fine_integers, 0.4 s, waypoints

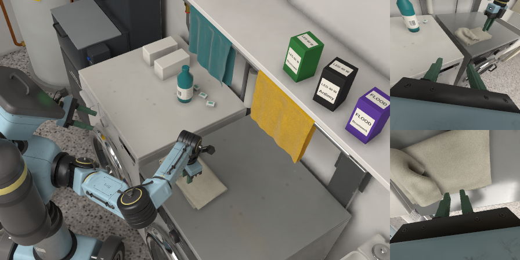R 151 -573 74, 0 1 -100, -70 -72 -1, 23. L 270 -170 147, 16 -88 -45, -99 -15 -7, 58. Camera -727 -746 1422, 63 11 -77, 21 -98 3
15087,-57274,7428,-28969,11776,16,2337,26999,-16999,14747,16644,-14927,10966,5826

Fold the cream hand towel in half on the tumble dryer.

14154,-57680,7428,-28978,11849,30,2337,26996,-16963,14733,16653,-14922,10976,5826
